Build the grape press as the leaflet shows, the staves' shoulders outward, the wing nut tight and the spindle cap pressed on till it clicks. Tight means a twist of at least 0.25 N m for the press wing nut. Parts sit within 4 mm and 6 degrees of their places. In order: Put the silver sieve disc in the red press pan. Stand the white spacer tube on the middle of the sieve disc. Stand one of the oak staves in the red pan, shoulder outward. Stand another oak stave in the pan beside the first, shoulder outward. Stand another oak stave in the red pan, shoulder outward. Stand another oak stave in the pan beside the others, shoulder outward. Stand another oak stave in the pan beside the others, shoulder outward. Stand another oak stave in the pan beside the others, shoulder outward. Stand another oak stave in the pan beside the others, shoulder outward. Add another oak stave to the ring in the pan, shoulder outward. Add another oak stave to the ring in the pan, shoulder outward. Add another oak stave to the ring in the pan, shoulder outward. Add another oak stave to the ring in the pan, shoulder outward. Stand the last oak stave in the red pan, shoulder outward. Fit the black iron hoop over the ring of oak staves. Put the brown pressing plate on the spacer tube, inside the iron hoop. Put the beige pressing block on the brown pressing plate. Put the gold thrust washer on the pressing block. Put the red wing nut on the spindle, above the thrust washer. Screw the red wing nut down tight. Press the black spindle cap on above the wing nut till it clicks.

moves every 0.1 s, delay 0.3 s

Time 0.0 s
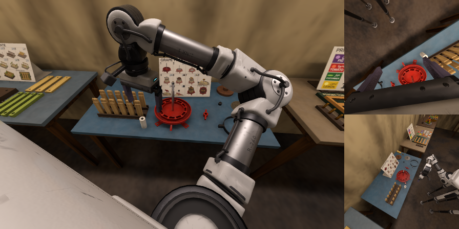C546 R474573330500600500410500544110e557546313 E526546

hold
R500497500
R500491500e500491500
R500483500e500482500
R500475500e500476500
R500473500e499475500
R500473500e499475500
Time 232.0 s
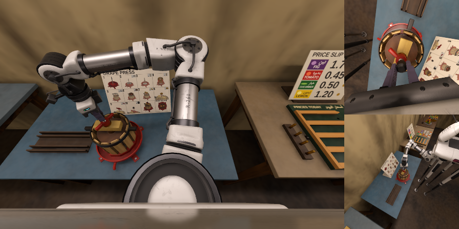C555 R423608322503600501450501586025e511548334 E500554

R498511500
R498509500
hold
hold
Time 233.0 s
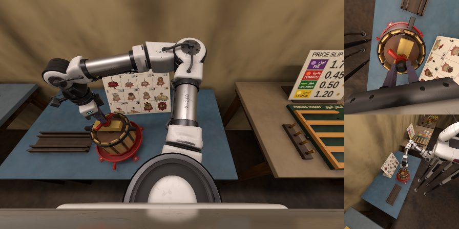C555 R423611322504600501450501587025e511549335 E500554

R499500500
R499499500
R500498500500500500494
R500498500
R500497501
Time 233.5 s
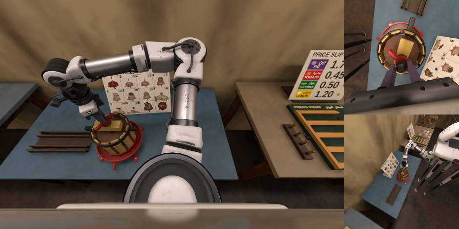C555 R423610322504600501450501587028e511549335 E500554

R500497501
R500497501
hold
hold
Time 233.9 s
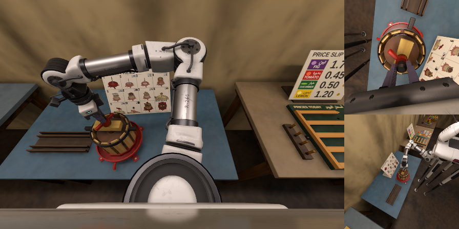C555 R424610322503600501450501587026e511549335 E500554

hold
R500499501500500500524
hold
hold
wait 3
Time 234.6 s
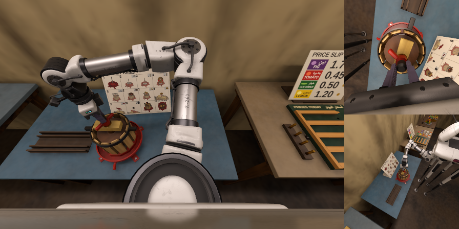C555 R424610322504600501450501587026e511548335 E500554

R500500500
hold
R500490499
R500472498
R503455493
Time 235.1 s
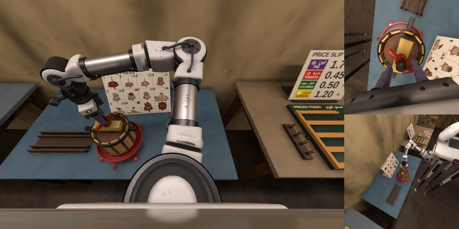C555 R423610322503600501450501587050e511548335 E500554

R509446486
R514447482
R514454482
R510468487
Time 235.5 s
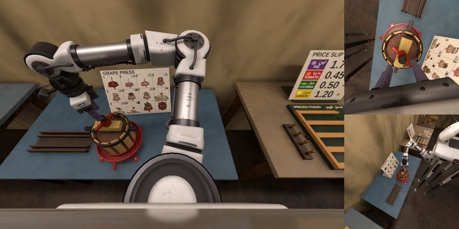C555 R425594320503600501450501587050e512541332 E500554

R504485493
hold
hold
R500500500
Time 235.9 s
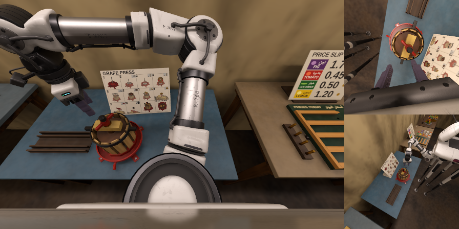C555 R429581314503600501450500587050e515535329 E500554

hold
hold
hold
hold
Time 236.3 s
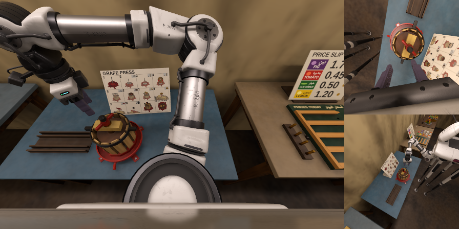C555 R429581314503600501450501587050e515535328 E500554

hold
hold
hold
hold
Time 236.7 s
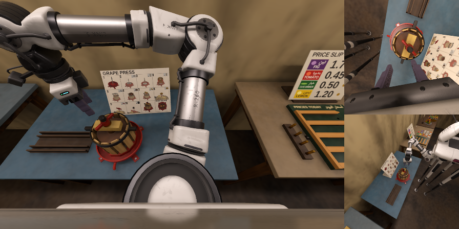C555 R429581314503600501450501587050e515535328 E500554

done
